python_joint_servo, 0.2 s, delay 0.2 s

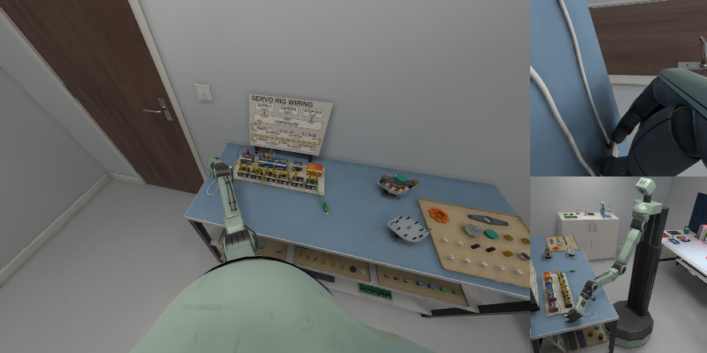R joints -11 30 66 7 -37 -68, 850 142 17, 65 -35 -67, 51 86 4, 9, tips 19 36 149, 21 75 150, 8 52 90, -13 49 80. Torso joints 621. Base. Head -8 50. Camera 106 -10 777, 64 -9 -76, -13 -99 0
arm.servo_j([-0.191, 0.525, 1.150, 0.125, -0.647, -1.178])
arm.gripper.move(0.009)
arm.move_thumb(0.019, 0.036, 0.149)
arm.move_index(0.021, 0.075, 0.150)
arm.move_middle(0.008, 0.052, 0.090)
arm.move_ring(-0.013, 0.049, 0.080)
torso.move(0.621)
base.move(0.000, 0.000, 0.000)
head.move(-0.133, 0.869)

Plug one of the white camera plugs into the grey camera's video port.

arm.servo_j([-0.191, 0.525, 1.148, 0.126, -0.646, -1.179])
arm.gripper.move(0.001)
arm.move_thumb(0.019, 0.041, 0.149)
arm.move_index(0.021, 0.071, 0.150)
head.move(-0.131, 0.869)
